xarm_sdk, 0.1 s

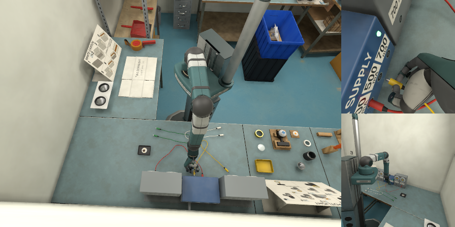R 309 472 35, -16 79 -59, 59 -40 -70, 1, tips 19 34 106, 20 56 108, 7 45 62. Base. Camera 563 559 1267, -25 -40 -88, -85 52 1
arm.set_servo_cartesian([309.3, 472.4, 35.2, -130.4, -23.8, 30.6])
arm.set_gripper_position(12)
arm.move_thumb(18.6, 34.3, 106.1)
arm.move_index(19.6, 56.2, 107.9)
arm.move_middle(6.6, 45.1, 62.1)
base.move(0.0, 0.0, 0.0)

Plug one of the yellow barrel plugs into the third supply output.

arm.set_servo_cartesian([309.4, 472.2, 35.4, -131.8, -22.5, 32.1])
arm.set_gripper_position(0)
arm.move_thumb(19.8, 40.6, 103.2)
arm.move_index(20.5, 48.8, 103.2)
arm.move_middle(6.5, 45.1, 62.0)
base.move(0.1, 0.0, 0.0)
